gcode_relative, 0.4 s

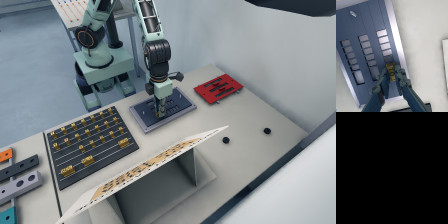R 489 103 48, 0 -1 -100, 100 0 0, 14. Base. Camera 920 -140 618, -54 36 -76, 54 84 1

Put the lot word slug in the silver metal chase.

G91 G1 X0.0 Y0.2 Z-1.4 A0.0 B0.0 C0.0 S27.7
